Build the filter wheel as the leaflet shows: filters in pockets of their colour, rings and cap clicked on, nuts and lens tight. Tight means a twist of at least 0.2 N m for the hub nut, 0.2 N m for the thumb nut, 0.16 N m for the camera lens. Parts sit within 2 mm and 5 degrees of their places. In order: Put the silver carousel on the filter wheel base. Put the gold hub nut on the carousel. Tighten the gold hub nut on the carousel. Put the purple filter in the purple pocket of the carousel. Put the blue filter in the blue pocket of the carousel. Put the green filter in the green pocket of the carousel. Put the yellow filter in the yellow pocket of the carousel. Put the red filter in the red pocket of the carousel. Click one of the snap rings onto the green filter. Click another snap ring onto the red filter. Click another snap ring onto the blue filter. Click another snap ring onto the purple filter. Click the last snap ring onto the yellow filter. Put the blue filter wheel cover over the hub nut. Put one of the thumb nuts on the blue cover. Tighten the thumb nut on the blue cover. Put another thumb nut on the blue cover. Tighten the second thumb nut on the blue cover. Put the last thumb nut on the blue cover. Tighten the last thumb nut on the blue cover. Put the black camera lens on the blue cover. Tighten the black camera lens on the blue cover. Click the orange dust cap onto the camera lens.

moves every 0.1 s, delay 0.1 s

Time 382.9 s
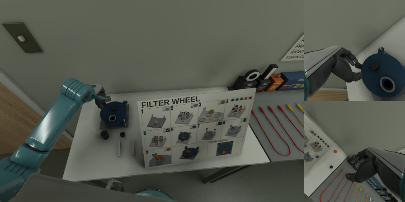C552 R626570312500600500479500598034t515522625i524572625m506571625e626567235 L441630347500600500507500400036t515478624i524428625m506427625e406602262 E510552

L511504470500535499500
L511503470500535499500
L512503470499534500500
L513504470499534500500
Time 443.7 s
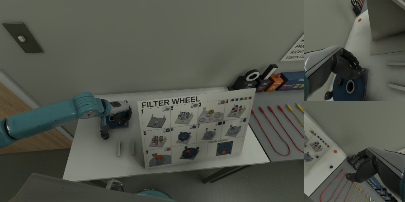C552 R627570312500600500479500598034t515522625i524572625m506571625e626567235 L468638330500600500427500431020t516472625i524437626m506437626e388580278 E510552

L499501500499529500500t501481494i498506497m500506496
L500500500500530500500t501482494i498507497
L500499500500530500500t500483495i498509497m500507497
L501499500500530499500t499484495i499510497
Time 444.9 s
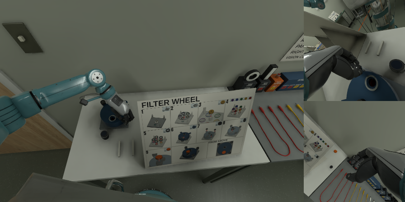C552 R626570312500600500480500598034t515522625i524572625m506571625e626567235 L468639330501600500414501551016t519469624i524437626m506439625e402576295 E510552

hold
Lt493484495m500504499
L500500500
hold
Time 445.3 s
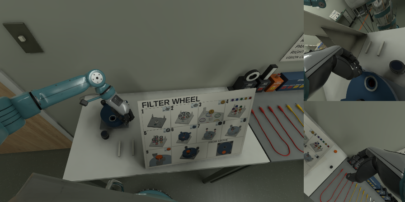C552 R627570312500600500479500598034t515522625i524572625m506571625e626567235 L468639330501600500410501544016t518469624i525437626m506439625e401576294 E510552

L500500500500497500500t497490497i499506498m500504498
L500500500500490500500t500498500i500501500m500501500
L500500501500483501500t500501500i500499500m500499500
L500499501501478501500t500501500i500498500m500498500
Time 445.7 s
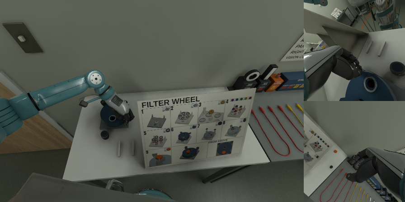C552 R627570312500600500479500598034t515522625i524572625m506571625e626567235 L468639330501600500408501538017t517470624i525437626m506438625e399576293 E510552

L500500500501479500500t500502500i500498500
L500500500500486499500t500502500i500497500m500497500
L500500500500493500500t501503500i500497500m500497500
L500500500500497500500
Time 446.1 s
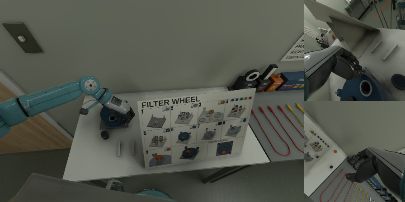C552 R627570312500600500479500598034t515522625i524572625m506571625e626567235 L468639330500600500401500511022t517472625i525435626m506436625e394575288 E510552

Lt500501500i499498500m500498500
Lt498500500
Lm500499500
Lt498495500i500506500m500505500
Lt499494500
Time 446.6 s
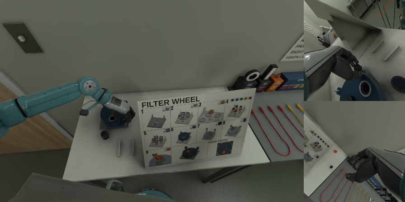C552 R626570312500600500479500598034t515522625i524572625m506571625e626567235 L468639330500600500400500509027t516474625i524432626m506433625e393575288 E510552

Li500507500m500505500
L501500500t499500500i500502500m500505500
Lt501490497i499507498m500505498
Lt502476491i498512495m500510495
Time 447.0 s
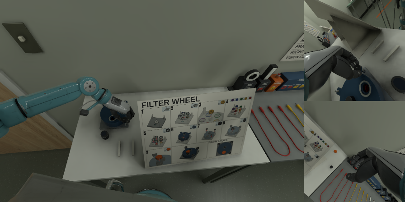C552 R627570312500600500479500598034t515522625i524572625m506571625e626567235 L468639330500600500400500509020t515472625i524436626m506437626e394575288 E510552

Lt503468487i497516494m499512493
hold
Lm499512494
Lt505468486i497517493m500513494
Lt505467485i497518493m500514494
hold
Lm500513494
L501499499
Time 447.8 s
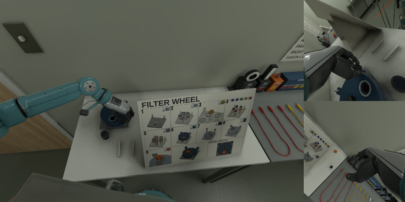C552 R627570312500600500479500598034t515522625i524572625m506571625e626567235 L468639330500600500400500509014t515468624i526438625m505441624e394575288 E510552

hold
L501499499500502500500
L501499499500505500500
L501499499500507500500
L501499499500508500500
L501499499500508500500
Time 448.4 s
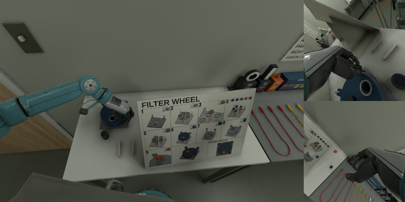C552 R627570312500600500479500598034t515522625i524572625m506571625e626567235 L468639330500600500401500514014t516468624i526438625m505441624e394575289 E510552

L501499500500509500500i495519493
L500499499500509500500
L500499499500508500500
L501499499500508500500
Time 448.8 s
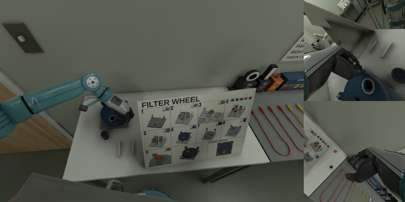C552 R627570312500600500479500598034t515522625i524572625m506571625e626567235 L468639330500600500403500526014t518468624i525437626m505441624e397576290 E510552

L501499499500509500500
L501499499500509500500
L500499499500509501500t499468486i496521492m501510495e506497507
L500499499500508501500
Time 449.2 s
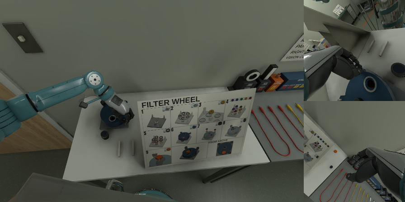C552 R627570312500600500479500598034t515522625i524572625m506571625e626567235 L468639331501600501407500537014t520468624i525437626m505443624e399576292 E510552

L500499499500506500500
L500499499499504500500t496468485
L500500499500504500500
L500500499500504500500
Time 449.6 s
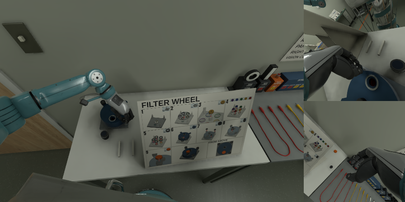C552 R627570312500600500479500598034t515522625i524572625m506571625e626567235 L468639331500600500410500544014t521468624i525437626m506442624e401576294 E510552

L500499499500503500500
L500499499500503501500t494468485m500510495
L500499499500503501500
L500499499500504500500
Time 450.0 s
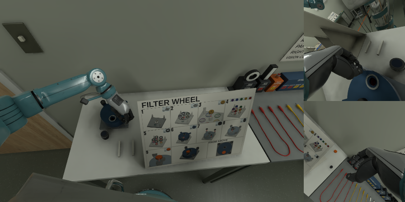C552 R627570312500600500479500598034t515522625i524572625m506571625e626567235 L468639331500600500412500548014t521468624i525437626m506442624e402576295 E510552

L500499499500504500500
L500499499500504500500t493468485
L500500499500503500500
L500500499500503500500
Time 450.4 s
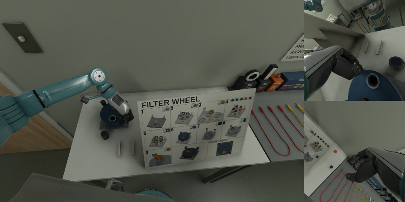C552 R627570312500600500479500598034t515522625i524572625m506571625e626567235 L468639331500600500414500552014t521468624i525437626m506442624e403576295 E510552

L500499499500504500500t492468486m500509496
L500499499500504500500
L500500499500503501500
L500500500500503501500t491468485
